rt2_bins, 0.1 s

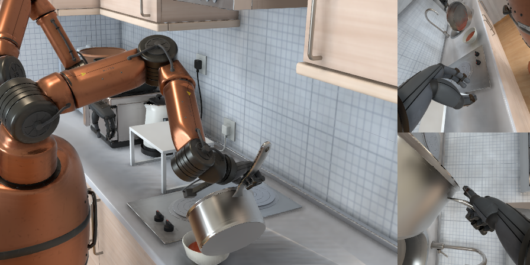R 484 -423 259, 55 -37 -75, 76 60 26, 0, tips 54 81 67, 19 35 53, 4 35 50, -10 35 46. L 335 220 227, 0 0 -100, -51 86 0, 24, tips 13 -21 104, 20 -58 105, 5 -57 105, -8 -34 55. Camera -174 -1294 776, 47 82 -32, 87 -49 1

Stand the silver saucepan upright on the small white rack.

0 128 126 126 132 127 128 255 128 128 128 128 128 128 128 128 128 128 128 128 128 128 128 128 128 128 179 128 128 128 128 128 128 128 128 128 128 128 128
